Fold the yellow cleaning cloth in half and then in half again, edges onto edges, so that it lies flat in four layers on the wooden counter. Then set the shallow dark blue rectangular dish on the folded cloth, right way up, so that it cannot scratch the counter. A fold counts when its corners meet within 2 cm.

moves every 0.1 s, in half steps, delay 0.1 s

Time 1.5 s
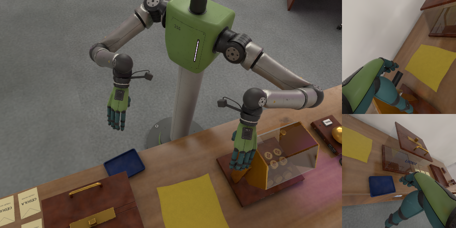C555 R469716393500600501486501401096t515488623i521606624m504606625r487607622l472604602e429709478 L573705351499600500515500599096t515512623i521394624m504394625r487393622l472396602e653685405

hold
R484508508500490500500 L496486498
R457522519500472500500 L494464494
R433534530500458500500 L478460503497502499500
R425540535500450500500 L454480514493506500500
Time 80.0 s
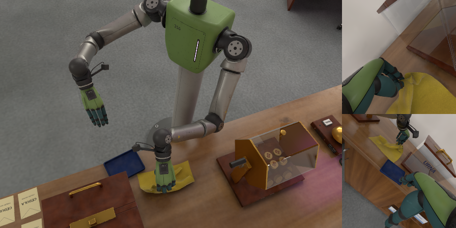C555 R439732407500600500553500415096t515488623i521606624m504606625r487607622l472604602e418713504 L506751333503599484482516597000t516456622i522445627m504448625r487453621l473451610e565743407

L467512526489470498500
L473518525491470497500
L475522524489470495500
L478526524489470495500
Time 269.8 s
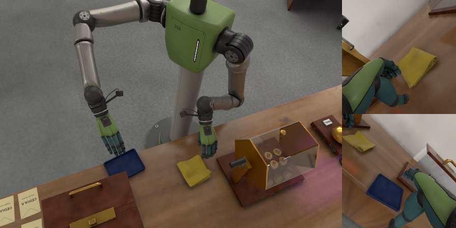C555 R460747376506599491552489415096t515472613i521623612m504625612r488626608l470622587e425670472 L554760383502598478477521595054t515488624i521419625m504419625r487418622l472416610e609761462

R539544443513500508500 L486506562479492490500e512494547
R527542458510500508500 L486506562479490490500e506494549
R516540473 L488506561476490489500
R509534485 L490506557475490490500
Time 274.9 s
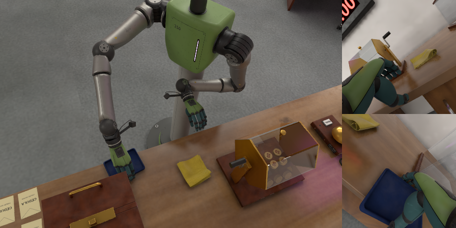C555 R469773363501600497552497415096t515474616i521612621m504618620r488610619l472604602e440690458 L549762412525577441469564570054t515488624i521419625m504419625r487418622l472416610e611757482

Ri500489504m500492502l500498501
Rr500501500
Rt500502500
hold
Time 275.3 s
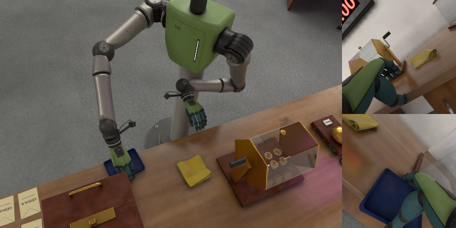C555 R469773363501600497552497415096t515478617i521613621m504616620r488611619l472600605e440690458 L549762412525577441469564570054t515488624i521419625m504419625r487418622l472416610e611757482

hold
R503498505
R509484506
R519478504
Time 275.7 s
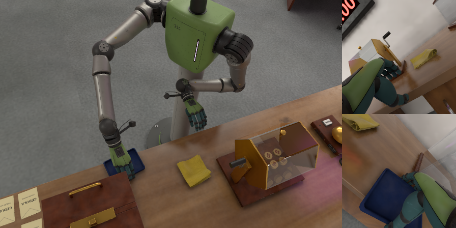C555 R469772364501600498552498415096t516478617i521612621m504612622r488612619l472599605e439688458 L549762412525577441469564570054t515488624i521419625m504419625r487418622l472416610e611757482

R531474503t499500500i499488505r500499500
R547474505
R560474508t500505502m500498502l500502499
R568478508t500506503i500497501m500498502l500503498e514470488
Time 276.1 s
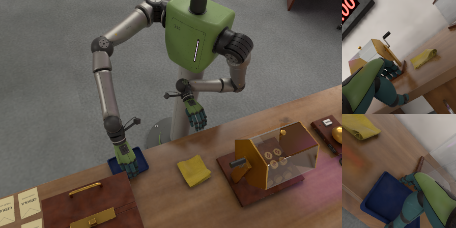C555 R477767365500600499552499415096t515478617i520599626m504610622r488611619l472600605e441679456 L549762412525577441469564570054t515488624i521419625m504419625r487418622l472416610e611757482

R568480508t500506502m500498501e512484490
R557486506t500500501i501506499m500498502r500497502e513494491
R532494501t500504503m500497501e508498494
Rt500506504m500496501r500496502e502502499
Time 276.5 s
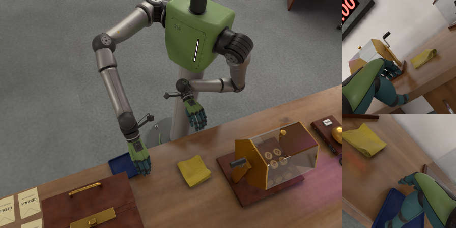C555 R490763366500600499552499415096t515483620i521600626m504607625r488609620l473599605e444677454 L549762412525577441469564570054t515488624i521419625m504419625r487418622l472416610e611757482

Rt500502500i499500500m500499500r500496501
Rt500498499i500502499m500499500r500501500
R495500503t500504501i500498500m500495500r500496500l499501500 L504500502500498500500
R481502510496500498500t500511503i500493500m500490500r500491500l499496502 L513500506500492500500
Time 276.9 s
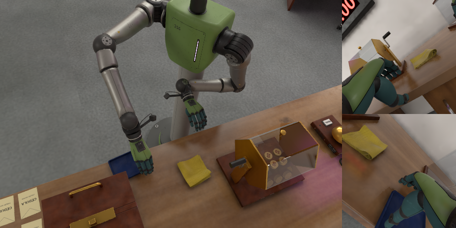C555 R490763366500600499552499415096t515485621i521601626m504604625r488607621l473599605e443677454 L549762412525577441469564570054t515488624i521419625m504419625r487418622l472416610e611757483

R465504516491502494500t500516502i500493499m500487500r500487500l500492504 L523500509500486500500
R457504519488502493500t500513501i500494498m500488500r500487500l500491504 L525500512500484500500
R458504520489502495500i500493499m500488500r500487500l500490502 L525500512500484500500
R461504521491502494500i500489500m500488500r500487500l500489501 L527500511500486500500
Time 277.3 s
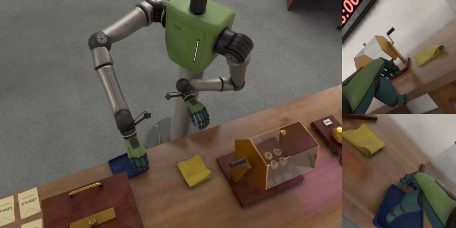C555 R483764369504600493551492415072t515503627i521591625m504589625r488591621l472590609e435679461 L554762415531577444462564567054t515488624i521419625m504419625r487418622l472416610e610756486

R458506520491502494500t500502498i500487500m500488500r500488500l500489500 L527500511500484500500
R457504519491502494500t500508499i500488500m500488500r500488500l500489500e466518539 L527500511501484497500
R460504519491500494500t500512500i500488500m500488500r500488500l500489500e468520538 L527500511501484497500
R460504519489500495500t500512500i500488500m500488500r500488500l500489500e467528544 L527500511500484500500e492490532
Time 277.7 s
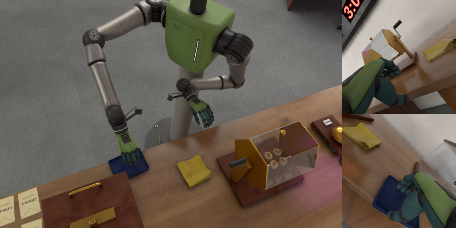C555 R474765373508599486549484415051t515509624i521576625m504573625r488575621l472575609e427683470 L560762417538577448455564562054t515488624i521419625m504419625r487418622l472416610e610755489

R458506520489502495500t500512500i500490500m500495500r500495500l500495500 L527500511500484500500e486486545
R462506518492502496500t500511500i500495500m500496500r500495500l500496500 L524500511500486500500e490488533
R469504515494502494500t500511500i500497500 L520500508500488500500
R484502508t500504499i500496499m500497499 L512500504
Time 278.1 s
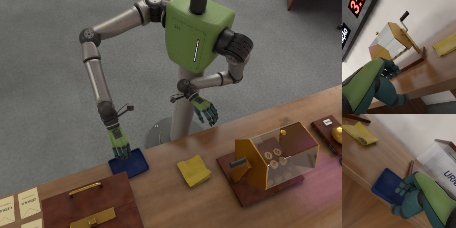C555 R466766377512597479548476416026t515524624i521565625m504565625r488565621l472567609e421690480 L566762420543577453448564557054t515488624i521419625m504419625r487418622l472416610e608753496

Rt499500500i500499500m500499500r499500500
Rt500503500r499500500
R500500500t501512497i500495498m500498499
Rt500502500i500501500m500501500
